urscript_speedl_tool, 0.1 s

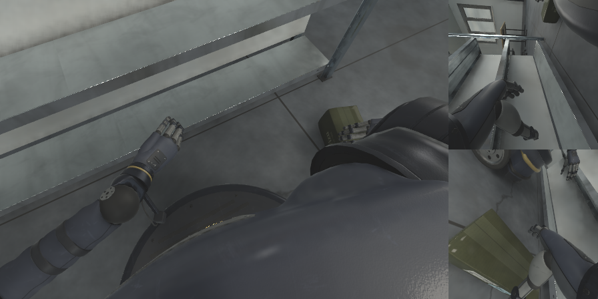R 482 697 349, -4 94 34, -99 0 -13, 96, tips 15 -33 110, 21 126 110, 4 126 112, -13 127 108, -29 120 90. L -169 544 270, -30 62 73, -81 23 -53, 88, tips 15 4 125, 21 -98 125, 4 -98 125, -12 -99 122, -28 -98 106. Head -28 66. Camera 842, 0 91 41, 100 0 0

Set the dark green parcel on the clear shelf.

speedl(in_tool([0.000, -0.005, 0.123, 0.00, 0.00, 0.00]), a=5) # right
rq_move(0) # right
set_thumb([0.000, 0.000, 0.000]) # right
set_index([0.000, 0.000, 0.000]) # right
set_middle([0.000, 0.000, 0.000]) # right
set_ring([0.000, 0.000, 0.000]) # right
set_little([0.000, 0.000, 0.000]) # right
speedl(in_tool([0.000, 0.000, 0.000, 0.00, 0.00, 0.00]), a=5) # left
rq_move(21) # left
set_thumb([0.000, 0.000, 0.000]) # left
set_index([0.000, 0.000, 0.000]) # left
set_middle([0.000, 0.000, 0.000]) # left
set_ring([0.000, 0.000, 0.000]) # left
set_little([0.000, 0.000, 0.000]) # left
set_head([0.00, 0.00])
